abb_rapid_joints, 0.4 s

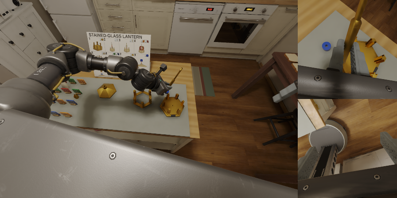R joints -26 135 30 127 -61 28 157, 404 -377 398, 0 0 -100, 0 -100 0, 110. L joints 69 30 -94 113 -30 -41 -88, 533 15 179, 50 -55 -67, -76 -64 -5, 13. Torso joints 836. Base. Head 15 59. Camera 116 18 716, 49 13 -86, 26 -97 0
T_ROB_R: MoveAbsJ [-25.7,135.1,29.9,127.2,-60.6,28.3,156.7], vmax, fine, tool0;
T_ROB_R: g_MoveTo 110.0;
T_ROB_L: MoveAbsJ [69.3,29.5,-94.4,113.1,-30.3,-40.8,-87.7], vmax, fine, tool0;
T_ROB_L: g_MoveTo 13.1;
Set_torso [835.7];
Set_base [0.0,0.0,0.0];
Set_head [14.9,59.2];

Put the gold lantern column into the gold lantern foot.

T_ROB_R: MoveAbsJ [-25.9,135.1,29.9,127.2,-60.5,28.0,156.8], vmax, fine, tool0;
T_ROB_L: MoveAbsJ [41.9,26.8,-89.9,113.0,19.8,-44.7,-135.5], vmax, fine, tool0;
T_ROB_L: g_MoveTo 0.0;
Set_torso [836.9];
Set_base [0.2,0.0,0.0];
Set_head [14.8,59.2];
